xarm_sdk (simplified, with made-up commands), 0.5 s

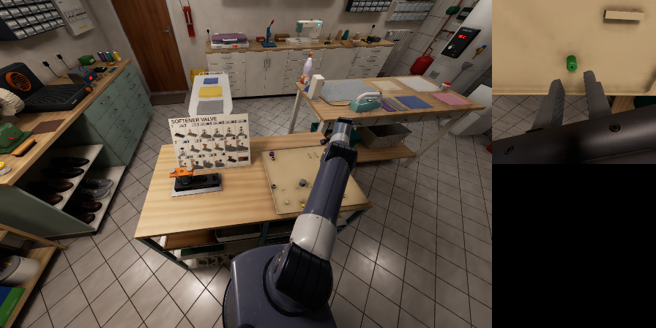R 624 -468 64, 7 -21 -97, 94 33 -1, 25. Base. Head -8 49. Camera 19 140 754, 65 -10 -75, -15 -99 0
arm.set_servo_cartesian([623.9, -467.8, 64.4, -179.6, 12.9, 109.4])
arm.set_gripper_position(197)
base.move(0.0, 0.0, 0.0)
head.move(-8.4, 48.7)

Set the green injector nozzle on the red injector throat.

arm.set_servo_cartesian([623.5, -468.3, 44.8, -179.6, 12.8, 105.7])
base.move(0.1, 0.0, 0.0)
head.move(-8.5, 48.7)
